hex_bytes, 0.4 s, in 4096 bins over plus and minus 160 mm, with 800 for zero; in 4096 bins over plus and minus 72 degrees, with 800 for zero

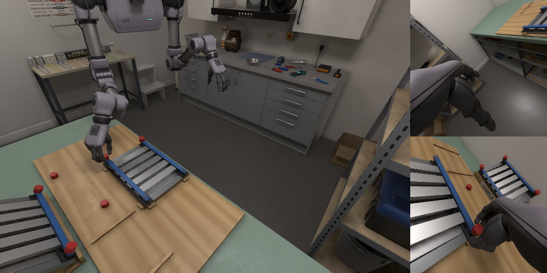R -404 565 617, -1 100 1, -15 1 -99, 32, tips 15 23 125, 23 71 125, 5 70 126, -11 40 64, -27 38 57. L 62 421 1035, 0 100 0, -55 0 83, 96, tips 15 12 123, 26 -105 124, 5 -106 125, -16 -106 122, -40 -102 103. Base. Camera 634, 1 60 80, 100 -2 0

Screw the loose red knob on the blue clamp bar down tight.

7E97F78068068062B5AB8800800800800800800800800800800800800800800800800800800800800800000800800800800800800800800800800800800800800800800800800
